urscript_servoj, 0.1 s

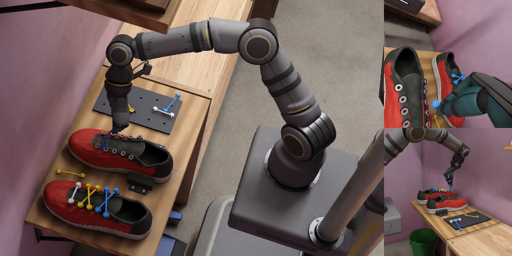R joints 30 43 47 80 1 70 -113, 514 89 161, 22 -4 -98, -45 88 -14, 0, tips 13 34 106, 13 46 106, 5 37 54. Torso joints 458. Base. Camera 217 901 1515, 7 -54 -84, -95 -30 11
servoj([0.5249, 0.7461, 0.8175, 1.3945, 0.0164, 1.2144, -1.9742])
rq_move(255)
set_thumb([0.013, 0.034, 0.106])
set_index([0.013, 0.046, 0.106])
set_middle([0.005, 0.037, 0.054])
set_torso([0.458])
set_base([0.000, 0.000, 0.0000])

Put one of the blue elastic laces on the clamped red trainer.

servoj([0.5383, 0.7678, 0.8140, 1.4457, 0.0040, 1.1615, -2.0196])
set_thumb([0.013, 0.047, 0.102])
set_index([0.015, 0.035, 0.102])
set_middle([0.005, 0.037, 0.055])
set_base([0.000, 0.000, -0.0003])
